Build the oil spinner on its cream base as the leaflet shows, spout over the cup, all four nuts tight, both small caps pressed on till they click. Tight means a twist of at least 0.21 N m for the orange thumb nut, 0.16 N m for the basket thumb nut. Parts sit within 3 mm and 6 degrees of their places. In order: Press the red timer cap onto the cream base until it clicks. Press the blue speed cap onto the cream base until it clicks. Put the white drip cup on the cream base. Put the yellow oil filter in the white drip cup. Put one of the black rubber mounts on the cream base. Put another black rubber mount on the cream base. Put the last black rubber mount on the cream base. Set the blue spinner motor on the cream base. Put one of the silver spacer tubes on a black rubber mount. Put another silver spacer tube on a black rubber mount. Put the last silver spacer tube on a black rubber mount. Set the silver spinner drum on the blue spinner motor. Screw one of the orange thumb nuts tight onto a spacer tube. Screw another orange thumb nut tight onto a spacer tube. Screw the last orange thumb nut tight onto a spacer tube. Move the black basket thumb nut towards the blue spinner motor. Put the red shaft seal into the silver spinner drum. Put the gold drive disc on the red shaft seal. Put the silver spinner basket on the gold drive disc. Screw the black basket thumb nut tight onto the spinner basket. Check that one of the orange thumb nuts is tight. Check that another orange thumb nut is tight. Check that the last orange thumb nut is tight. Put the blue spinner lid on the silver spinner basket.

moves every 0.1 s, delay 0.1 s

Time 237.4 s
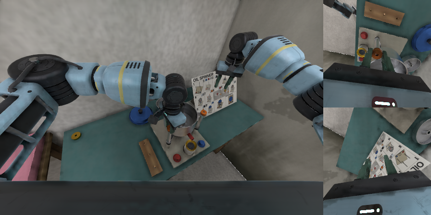C547 R581591366499600501405499530038e603546292 L510605310500600500463500593027e434538304

L502500501501555500500
L502499501501555499500e500502500
L502499501501555499500
L502499501501555499500
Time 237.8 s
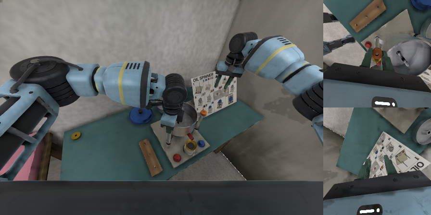C547 R581591366499600501405499530038e603546292 L510605310500600500544500590027e433539304

L502499500501554499500e500501500
L502499500501555499500
L502499500501555499500
L502499499501554499500e500501500
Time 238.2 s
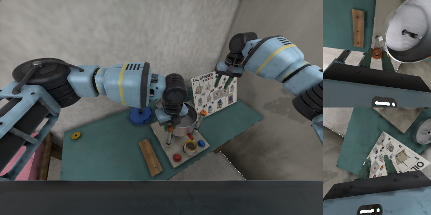C547 R581592366499600501405499530038e603546292 L510605310500600500596500529027e433540304

L502499499500554499500
L502499499500554499500
L501499499500554499500e499501500
L501499500500554499500
